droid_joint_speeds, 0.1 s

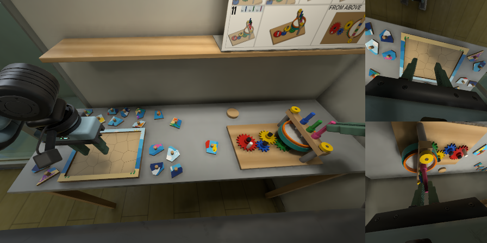R joints 109 114 -80 132 95 -40 -3, 409 -450 934, 67 24 -70, -34 94 0, 11. L joints 108 57 -69 131 90 -102 73, 393 238 892, 0 0 -100, 0 100 0, 45. Torso joints 343. Base. Head -3 52. Camera 211 -3 1237, 62 -3 -78, -5 -100 0

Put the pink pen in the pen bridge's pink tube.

[-0.04, -0.01, -0.06, 0.00, -0.06, 0.08, 0.01, 1.00, 0.00, 0.00, 0.00, -0.01, 0.00, 0.00, 0.00, 0.59, 0.000, 0.000, 0.000, 0.00, 0.00, 0.00]
